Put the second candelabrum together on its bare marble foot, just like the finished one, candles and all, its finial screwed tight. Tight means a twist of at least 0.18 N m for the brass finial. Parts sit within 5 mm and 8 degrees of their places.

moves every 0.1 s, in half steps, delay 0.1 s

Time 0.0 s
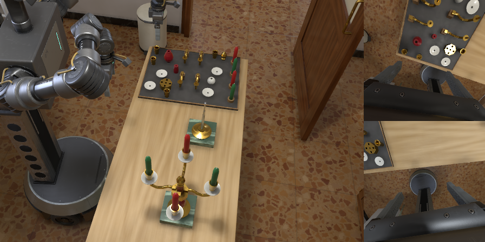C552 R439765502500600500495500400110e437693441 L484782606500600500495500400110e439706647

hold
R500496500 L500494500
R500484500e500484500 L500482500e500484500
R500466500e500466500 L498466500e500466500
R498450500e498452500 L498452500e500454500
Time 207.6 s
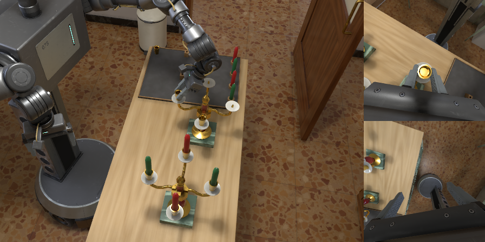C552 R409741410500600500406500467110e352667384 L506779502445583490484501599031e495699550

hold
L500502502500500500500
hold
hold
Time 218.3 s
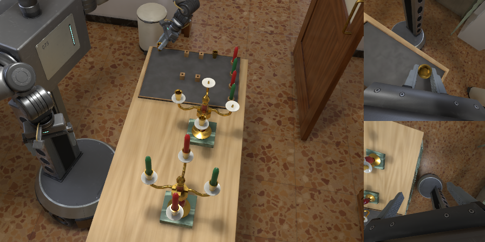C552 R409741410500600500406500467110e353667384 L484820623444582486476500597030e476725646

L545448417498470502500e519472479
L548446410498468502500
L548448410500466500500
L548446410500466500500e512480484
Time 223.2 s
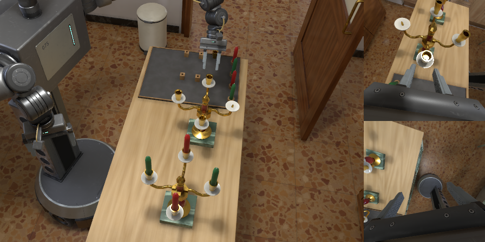C552 R409741410500600500406500467110e352667384 L542775538493580441401501512044e496713615

L520546600508482503500
L520546600508482503500
L519546602508480503500
L519546602508480501500
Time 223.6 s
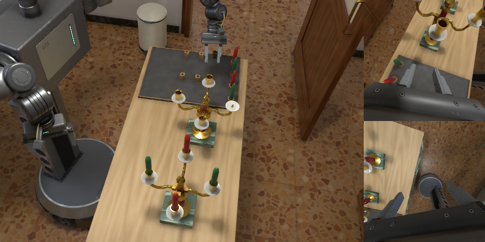C552 R409741410500600500406500467110e352667383 L546785561500584445400498498044e491717626

L517548605510480501500
L517548603508480503500
L518546600508480503500e485508524
L520548598508480501500e487510520
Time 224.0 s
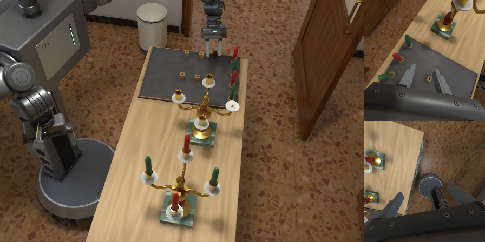C552 R409741410500600500406500467110e352667383 L549793579505586450401497486044e488719632

L522548598508480499500e486514516
L518550598506478499500
L516554601506478499500
L516554599506478501500
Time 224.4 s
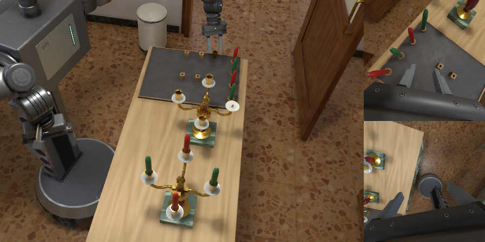C552 R409741410500600500406500467110e353667383 L554805602513589456405498469044e485724636

L518554594506480499500
L517554591506480499500
L516558587506482499500
L514556569504488499500
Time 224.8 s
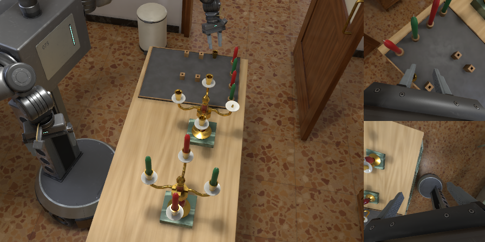C552 R409741410500600500406500467110e352667383 L557816620518590461410499457044e486730634

L510548545
L507532521502498498500
L503514508
hold
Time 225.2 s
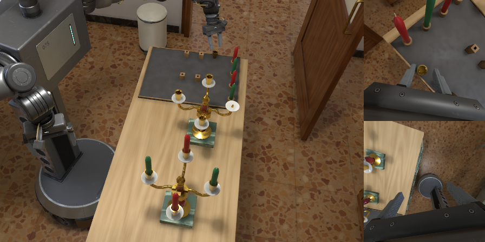C552 R409741410500600500406500467110e352667383 L559823626519591462411500455044e488736629

hold
hold
L502526500e504520485
L504552499e508542471
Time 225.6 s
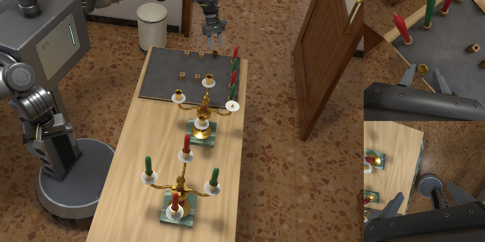C552 R409741410500600500406500467110e353667383 L559825627520591462411501454044e488737628

L502556500e507550465
L502540500e506540471
L502524500e503528479
L500516500e500518488
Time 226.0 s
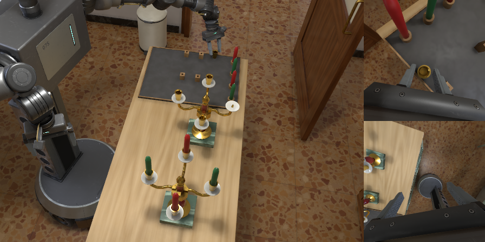C552 R409741410500600500406500467110e352667384 L559833626520591463411500454044e489744623

hold
hold
hold
L500500500500500500475
hold
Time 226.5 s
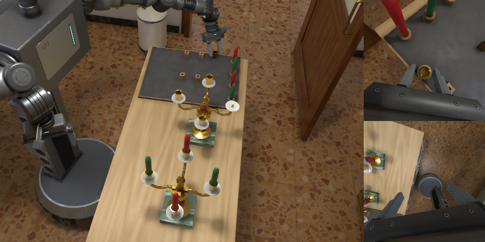C552 R409741410500600500406500467110e353667384 L559835626520591463411501454044e489747621

hold
hold
hold
hold
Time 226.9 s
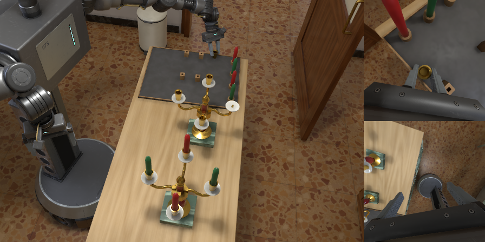C552 R409741410500600500406500467110e353667384 L559835626520591463411501454030e489747621

L500490500
L500474500
L501458492500498500500
L500448474
L498448460
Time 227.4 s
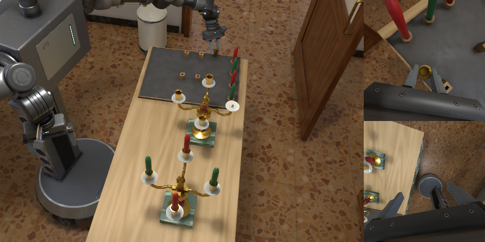C552 R409741410500600500406500467110e353667384 L559829625520591463412501453030e488739627

L497460452
L497474462
L499488480
hold
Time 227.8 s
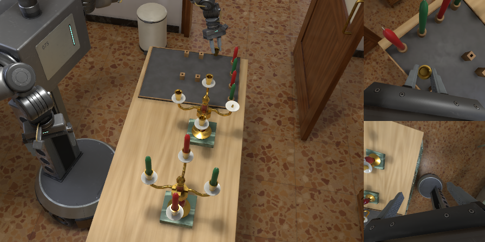C552 R409741410500600500406500467110e352667384 L559822618520591463411501454030e487734631

hold
L500500500
L499496494
L502484471500498500500
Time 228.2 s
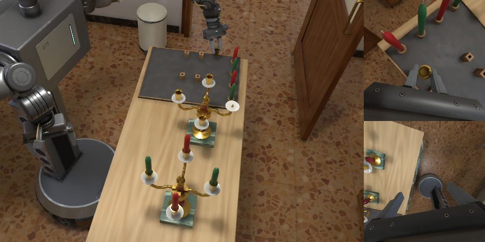C552 R409741410500600500406500467110e353667384 L559822617520591463411500454030e487734631

L502470443
L504458419500496502500
L503450409500496502500
L502450401500496502500
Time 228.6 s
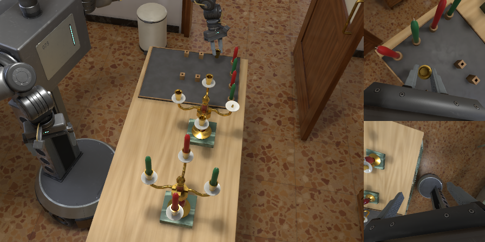C552 R409741410500600500406500467110e353667384 L560816605520591464413500451030e487730632

L500450399500496500500
L499450397498494500500e516476482
L502450401498494502500
L506448398
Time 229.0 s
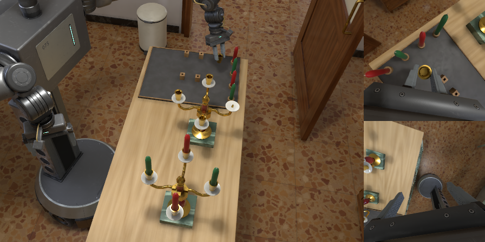C552 R409741410500600500406500467110e353667383 L560807587521591464414500449030e488727630

L505450396500496500500
L505450396500494500500
L505452396
L506450398500496502500
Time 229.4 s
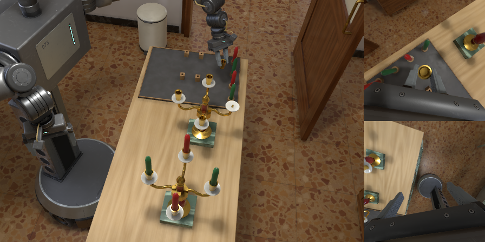C552 R409741410500600500406500467110e353667383 L561796564522591465416499445030e495722618

L506450398500496502500
L504450400500494500500
L502452401500494500500e520470428
L502450399500494500500
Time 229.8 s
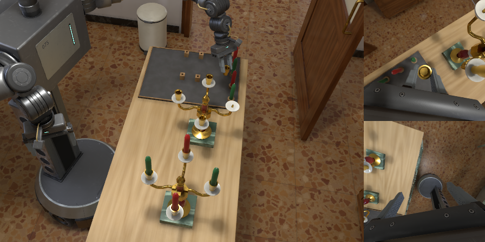C552 R409741410500600500406500467110e353667383 L562787546522591466418498443030e499719607

L502452399
L502454399502496500500
L501456397500494500500
L501456397500494500500
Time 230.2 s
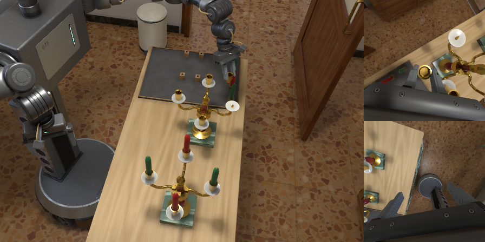C552 R409741410500600500406500467110e353667383 L563778525523591467420498440030e502713589

L504458398500494500500
L504462398
L504470402500498500500
L503488423
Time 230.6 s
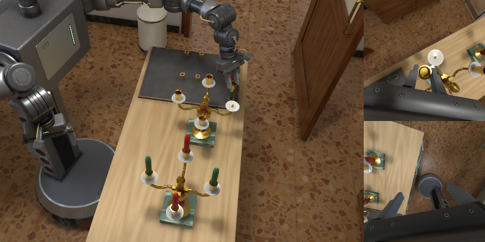C552 R409741410500600500406500467110e353667383 L563769504524592467422498437030e501707566

L502502445500498500500
L502508473
hold
hold
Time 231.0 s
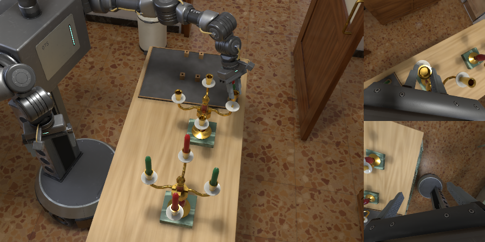C552 R409741409500600500406500467110e353667383 L563769492523592468423498437030e496706547

hold
hold
hold
L499516496
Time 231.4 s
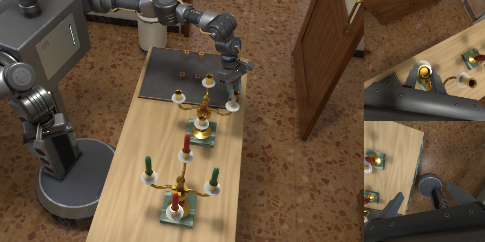C552 R409741410500600500406500467110e353667383 L564769492524592468423498437030e496707547

L501532496502500498500
L500536498
L500528500
L500522500
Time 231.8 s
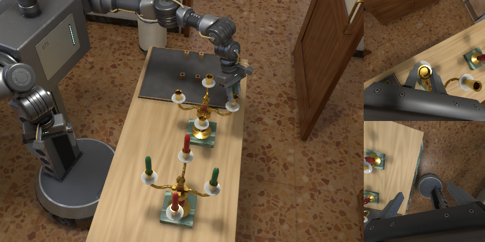C552 R409741410500600500406500467110e353667383 L564774492525592469423499436030e497710548

L498520500
L498518500
L498518500
hold
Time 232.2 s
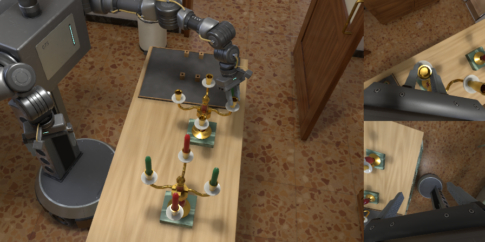C552 R409741410500600500406500467110e353667383 L564778491525592469423499437030e497712549

hold
L498502502
hold
hold
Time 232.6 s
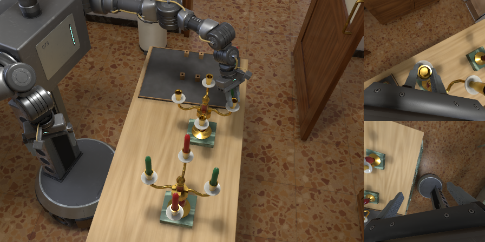C552 R409741410500600500406500467110e353667383 L564779492525591468423499436030e497713549

L498502500500500502514
hold
hold
hold
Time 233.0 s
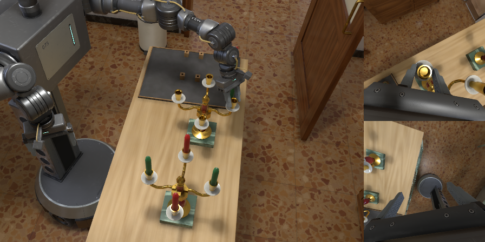C552 R409741410500600500406500467110e353667383 L563780491524592468423498436044e497713549

L500488500
L500466502
L501450510
L504448526
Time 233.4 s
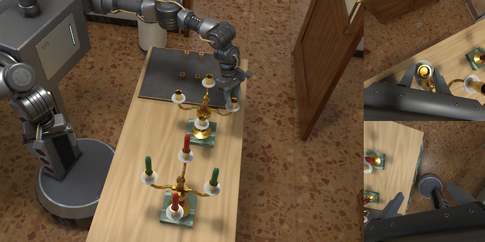C552 R409741410500600500406500467110e353667383 L564776492524592468423498436044e497710548

L507468551500500498492
L514500581e527496601
L519528602
L522542610
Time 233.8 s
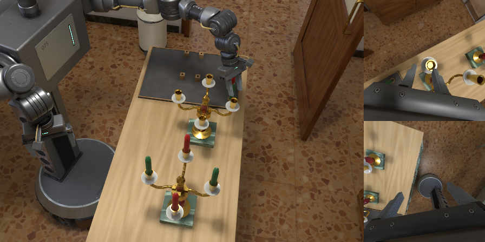C552 R408741409500600500406500467110e352667383 L565771501525591468423499436035e500708560

L522542608
L517544605
L516542601500500498500
L521544602
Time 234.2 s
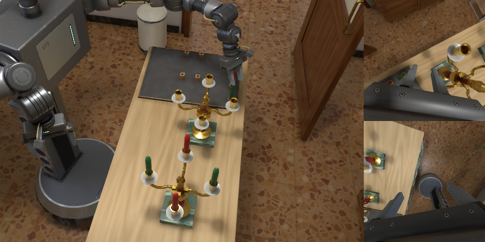C552 R409741410500600500406500467110e352667384 L570780525525591468423499436036e503715584

L523544604
L521546606
L519546604500500498500
L521548604
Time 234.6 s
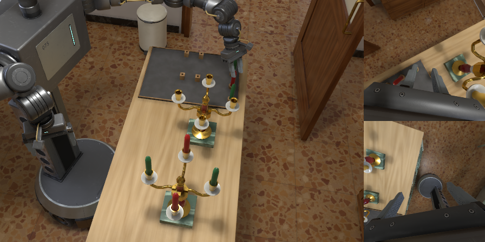C552 R409741410500600500406500467110e352667384 L573788543526591468423499437036e502719594

L518550598
L517554591
L512552571
L509546547500500498500
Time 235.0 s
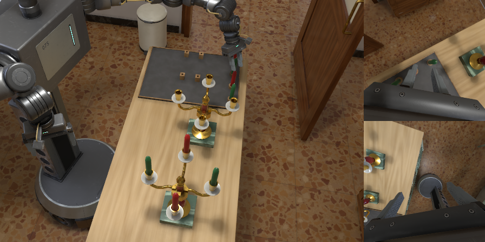C552 R409741410500600500406500467110e352667384 L578800565527591468423500437036e500726602

L503534524
L501516508
hold
hold
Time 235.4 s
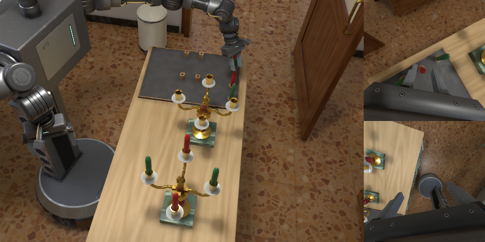C552 R409741410500600500406500467110e352667384 L578806570527591468423500437036e500729602

hold
L500524502
L500550502
L498566502e499536482
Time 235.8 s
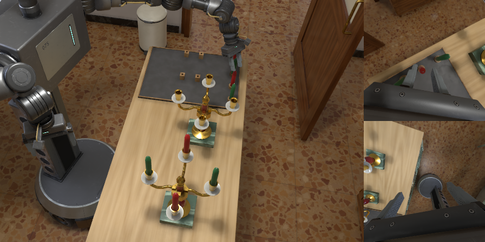C552 R409741410500600500406500467110e352667384 L578807570527591468423501436036e500729602

L500562502e499532480
L500548502
L500532500
L500520500
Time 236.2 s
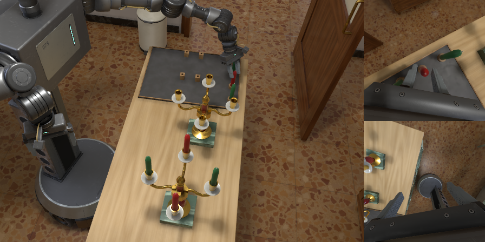C552 R409741410500600500406500467110e353667383 L578820571527591468423500437036e500737597

L500512500
hold
L500502500
hold
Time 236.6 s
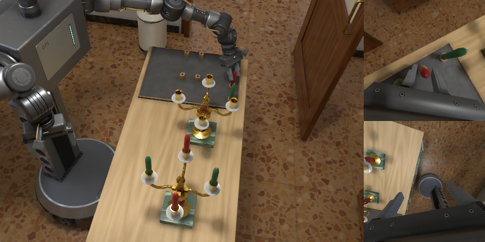C552 R409741410500600500406500467110e352667383 L578822571527591468423501436036e500738596

L500500500500500500473
hold
hold
hold
hold
